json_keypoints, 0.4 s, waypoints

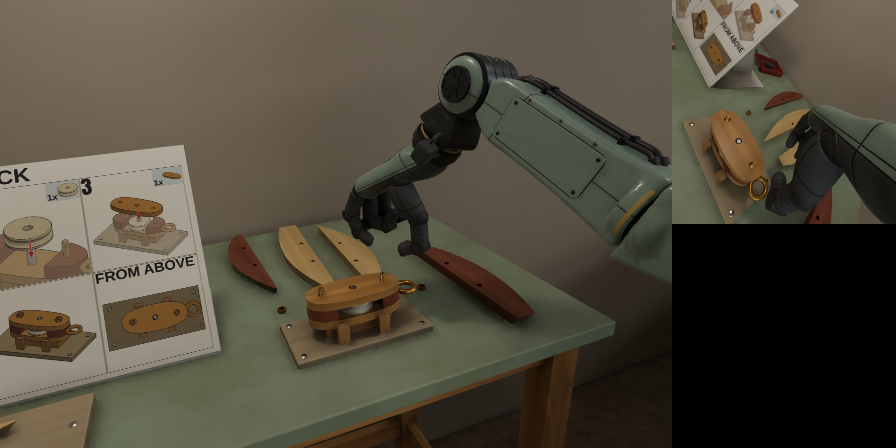R 583 -352 99, 0 0 -100, 93 -36 0, 29, tips 22 22 131, 22 89 132, 8 53 90, -13 49 79. Base. Camera 416 232 378, 36 -86 -36, -93 -36 -6
{"arm": {"points": [583.5, -352.2, 219.3, 560.3, -343.6, 99.3, 606.4, -361.2, 99.3], "thumb": [22.0, 22.4, 130.6], "index": [21.7, 88.8, 132.0], "middle": [7.9, 52.8, 89.6], "ring": [-13.3, 48.6, 79.2]}, "base": [0.0, 0.0, 0.000]}

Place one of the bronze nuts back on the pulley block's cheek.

{"arm": {"points": [558.7, -408.8, 191.8, 542.5, -410.2, 71.7, 575.8, -408.0, 71.9], "thumb": [22.0, 33.6, 128.8], "index": [23.7, 77.2, 130.3], "middle": [7.9, 52.8, 89.5], "ring": [-13.3, 48.7, 78.9]}, "base": [-0.1, 0.0, 0.000]}
